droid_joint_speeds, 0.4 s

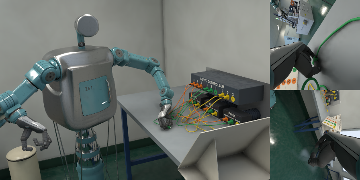R joints -16 50 47 118 79 -83 -72, 371 -498 187, 38 -34 -86, 50 86 -12, 12, tips 17 28 107, 18 66 108, 6 44 74. L joints 35 71 -64 106 99 -24 -93, 421 286 1, 50 0 -87, 1 100 1, 3, tips 18 -33 106, 18 -59 108, 6 -44 71. Torso joints 317. Base. Camera 1282 -916 653, -65 71 -26, 75 66 -7

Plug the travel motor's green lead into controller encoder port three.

[0.00, 0.00, 0.00, 0.00, 0.00, 0.00, 0.00, 0.87, 0.000, 0.000, 0.000, 0.000, 0.000, 0.000, 0.000, 0.000, 0.000, 0.04, 0.06, 0.02, 0.09, -0.04, -0.03, 0.10, 1.00, 0.000, 0.000, 0.000, 0.000, 0.000, 0.000, 0.000, 0.000, -0.010, 0.000, 0.000, 0.000, 0.000]
